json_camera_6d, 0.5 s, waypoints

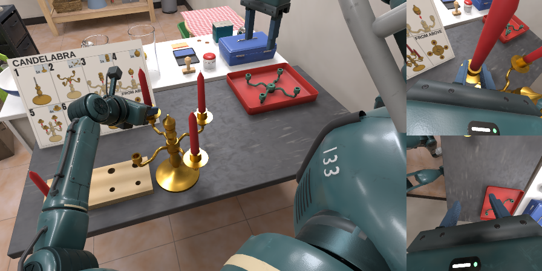R 143 -245 635, 3 70 71, -60 -55 58, 65. L -151 -75 696, 38 -13 92, 89 31 -33, 26. Base. Camera 635, -3 -70 -71
{"right": {"position": [0.143, -0.245, 0.635], "rotation": [-0.798, 0.446, -0.405, -0.601, -0.553, 0.576], "gripper": 0.065}, "left": {"position": [-0.151, -0.075, 0.696], "rotation": [0.238, -0.944, -0.230, 0.893, 0.306, -0.331], "gripper": 0.026}, "base": [0.000, 0.000, 0.000]}

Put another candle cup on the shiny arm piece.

{"right": {"position": [0.144, -0.245, 0.634], "rotation": [-0.798, 0.446, -0.405, -0.602, -0.553, 0.576], "gripper": 0.065}, "left": {"position": [-0.152, -0.067, 0.702], "rotation": [0.237, -0.944, -0.231, 0.893, 0.306, -0.331], "gripper": 0.000}, "base": [0.000, 0.000, 0.000]}
